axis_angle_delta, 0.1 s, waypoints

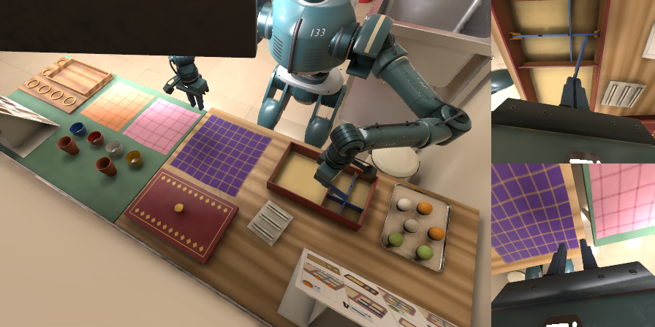R 382 -265 122, 0 0 -100, 0 -100 0, 26. L 446 271 105, 0 0 -100, 97 -24 0, 2. Base. Camera 860 268 785, -44 -31 -85, -51 86 -5

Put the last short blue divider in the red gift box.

right position: 0.0 0.0 -0.1
left position: -5.6 5.2 -0.8; rotation: -0.02 0.50 -0.86 0.8; gripper: 0.0
base: 0.0 0.0 0.0
